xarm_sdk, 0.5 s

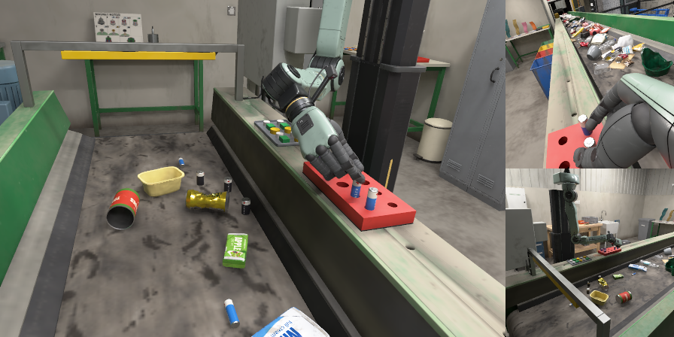R 257 471 286, -65 37 -66, 51 86 -2, 16, tips 19 31 149, 20 81 150, 8 52 89, -13 48 79. Base. Camera 681 1051 590, -30 -86 -41, -95 30 5
arm.set_servo_cartesian([257.0, 470.8, 286.3, -178.7, -48.5, 148.6])
arm.set_gripper_position(121)
arm.move_thumb(19.5, 31.3, 148.7)
arm.move_index(20.2, 81.5, 150.1)
arm.move_middle(8.1, 52.3, 89.2)
arm.move_ring(-13.5, 48.0, 79.2)
base.move(0.0, 0.0, 0.0)

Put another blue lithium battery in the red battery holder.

arm.set_servo_cartesian([257.5, 472.1, 298.3, -178.1, -48.1, 147.8])
arm.set_gripper_position(120)
arm.move_thumb(19.6, 31.2, 148.7)
arm.move_index(20.0, 81.1, 150.0)
arm.move_middle(8.2, 52.7, 89.4)
arm.move_ring(-13.5, 48.0, 79.3)
